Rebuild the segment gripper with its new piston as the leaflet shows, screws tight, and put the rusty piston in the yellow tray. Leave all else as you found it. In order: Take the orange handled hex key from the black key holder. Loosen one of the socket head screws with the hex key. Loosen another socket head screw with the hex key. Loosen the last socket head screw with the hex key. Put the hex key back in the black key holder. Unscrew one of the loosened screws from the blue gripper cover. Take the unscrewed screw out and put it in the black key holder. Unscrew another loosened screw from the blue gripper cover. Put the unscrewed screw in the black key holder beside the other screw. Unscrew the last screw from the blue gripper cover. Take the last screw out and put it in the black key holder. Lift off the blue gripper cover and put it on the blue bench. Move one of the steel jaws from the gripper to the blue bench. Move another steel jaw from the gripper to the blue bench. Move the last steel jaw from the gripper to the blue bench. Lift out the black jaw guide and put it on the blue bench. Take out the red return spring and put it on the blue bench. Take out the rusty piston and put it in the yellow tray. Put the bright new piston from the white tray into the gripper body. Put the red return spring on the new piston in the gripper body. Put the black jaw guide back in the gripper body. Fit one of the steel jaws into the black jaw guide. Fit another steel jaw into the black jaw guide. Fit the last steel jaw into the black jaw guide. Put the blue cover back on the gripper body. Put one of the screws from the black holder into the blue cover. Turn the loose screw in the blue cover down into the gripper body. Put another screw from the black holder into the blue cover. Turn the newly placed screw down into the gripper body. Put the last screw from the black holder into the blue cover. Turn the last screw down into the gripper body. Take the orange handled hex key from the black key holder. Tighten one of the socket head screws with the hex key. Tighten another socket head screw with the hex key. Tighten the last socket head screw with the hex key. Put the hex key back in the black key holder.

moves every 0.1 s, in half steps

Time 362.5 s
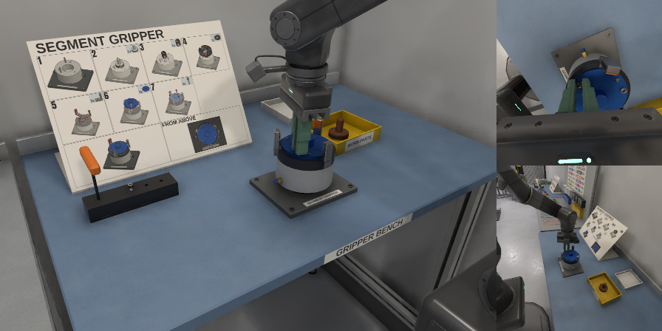C530 R524588412500600500482500598009e577470365

R499498501501606501500
R499498501501606501500
R499498501501606501500
R499498501500606500500
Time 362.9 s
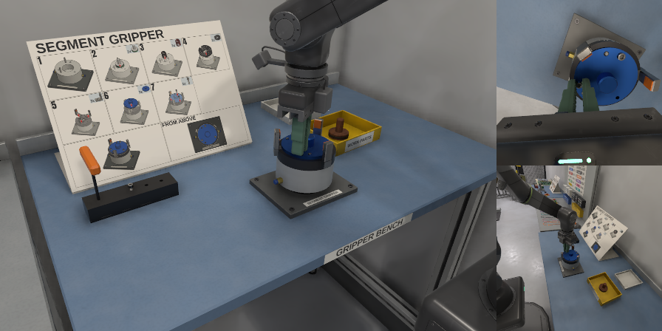C530 R524588412500600500549500587009e577470365

R499498501500606503500
R499498501501606501500
R499498501501606501500
R499498501500606500500
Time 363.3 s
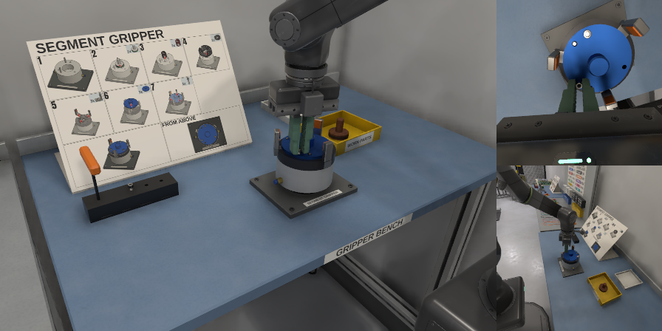C530 R524588412500600500599500517009e577470365

R501498501500606500500
R501498501501606501500
R501498501501606501500
R501498501501604501500
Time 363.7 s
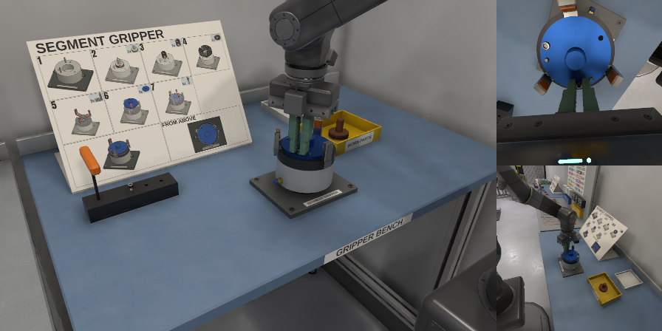C530 R524588412500600500582500442009e577470365

R501498501500606500500
R501498501500606500500
R501498501500606500500
R503498500500606500500
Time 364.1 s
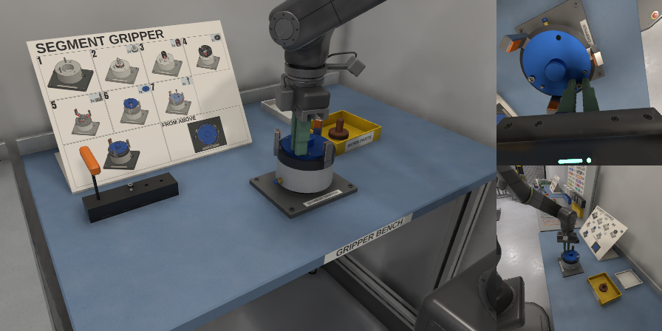C530 R524588412500600499517499401009e577470365

R503498500500598500500
R503498500500562500500
hold
hold
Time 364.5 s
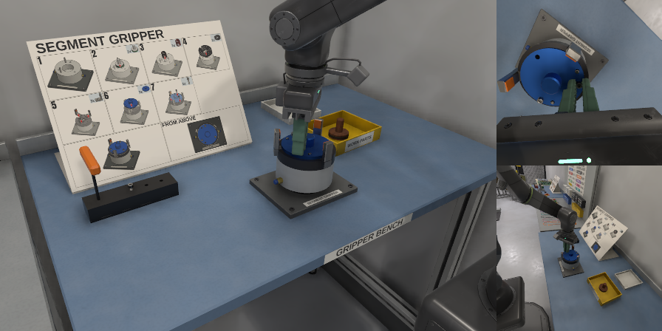C530 R524588412500600499470499405009e577470365

hold
R503498500500500500515
R503498500500500500506
hold
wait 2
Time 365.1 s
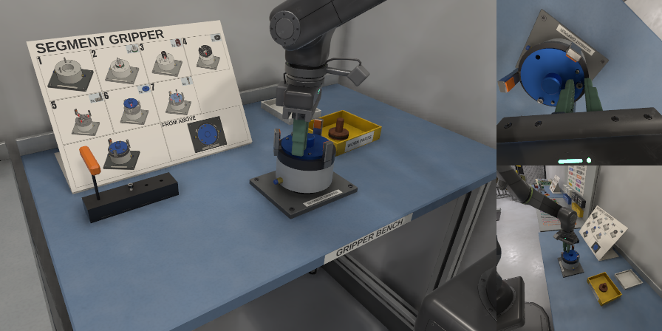C530 R524588412500600499470499405015e577470365

hold
R501498499500478500500
R500496500501436501500
R500496500501404501500
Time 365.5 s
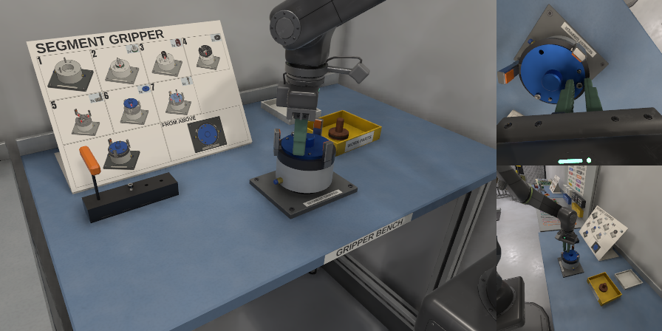C530 R524588412500600500491500400015e577470365

R501498499500394500500
R501498499500394500500
R503498500500394500500
R503498500500394500500
